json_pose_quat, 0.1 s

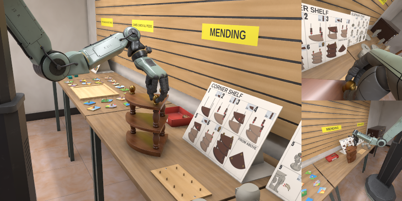R 254 -551 249, 0 -1 -100, -82 -58 0, 19, tips 19 37 148, 31 74 150, 8 75 149, -13 52 68. Base. Camera -854 -305 576, 94 -19 -29, -20 -98 0
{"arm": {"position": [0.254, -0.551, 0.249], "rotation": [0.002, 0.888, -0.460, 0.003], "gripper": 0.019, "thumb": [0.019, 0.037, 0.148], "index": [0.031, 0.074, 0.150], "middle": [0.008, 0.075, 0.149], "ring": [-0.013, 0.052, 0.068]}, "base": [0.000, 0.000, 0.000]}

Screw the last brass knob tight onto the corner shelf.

{"arm": {"position": [0.254, -0.552, 0.249], "rotation": [-0.001, 0.850, -0.527, -0.001], "gripper": 0.004, "thumb": [0.021, 0.051, 0.144], "index": [0.030, 0.067, 0.148], "middle": [0.008, 0.067, 0.146], "ring": [-0.013, 0.051, 0.068]}}
